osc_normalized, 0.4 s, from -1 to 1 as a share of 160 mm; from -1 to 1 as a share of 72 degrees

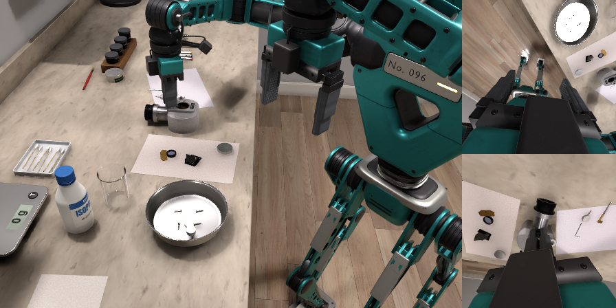R 372 -447 66, 0 0 -100, -34 -94 -1, 9. L 406 -48 258, 0 0 -100, 0 -100 0, 94. Camera 830 276 595, -52 -57 -63, -75 66 3

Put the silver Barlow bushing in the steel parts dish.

[0.002, 0.006, 0.024, 0.001, -0.003, 0.325, 1.00, 0.000, 0.000, 0.000, 0.000, 0.000, 0.000, -1.00]
